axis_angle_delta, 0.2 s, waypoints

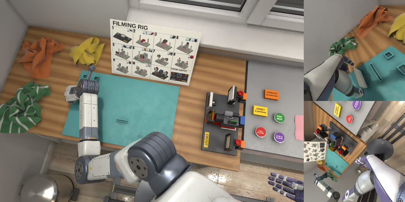R 365 -130 278, -47 88 4, 19 15 -97, 96, tips 15 -12 123, 21 106 124, 4 106 125, -13 107 122, -28 104 102. L 26 708 76, 0 0 -100, 60 -80 0, 54, tips 15 0 125, 15 -94 126, 7 -44 74, -10 -40 66, -21 -39 59. Base. Camera 38 188 1139, 21 23 -95, 74 -68 0

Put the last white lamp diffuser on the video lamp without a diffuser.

right position: 0.0 0.0 0.0
left position: 0.0 0.0 -0.3; rotation: 0.88 -0.35 -0.32 0.1; gripper: 5.4; thumb: 0.0 0.0 0.0; index: 0.0 -0.1 0.0; middle: 0.0 0.0 0.0; ring: 0.0 0.0 0.0; little: 0.0 0.0 0.0
